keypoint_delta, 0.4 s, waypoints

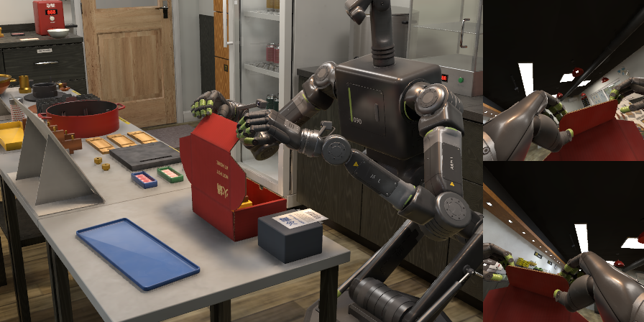R -86 414 1629, -17 31 -93, -38 -90 -23, 22, tips 15 29 124, 21 66 126, 5 65 125, -12 63 121, -27 64 110. L 5 415 1474, -88 37 28, 42 90 14, 23, tips 16 -28 124, 20 -68 125, 4 -64 125, -13 -60 122, -28 -65 110. Base. Camera 1443, 0 31 95, 100 1 0

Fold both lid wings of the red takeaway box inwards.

R470448518550551531511551508t500493500i500506500m499507500r499510500l500511500 L505454468545539532509538504t499507500i501495500m500492500r501487500l501490500 B500500500
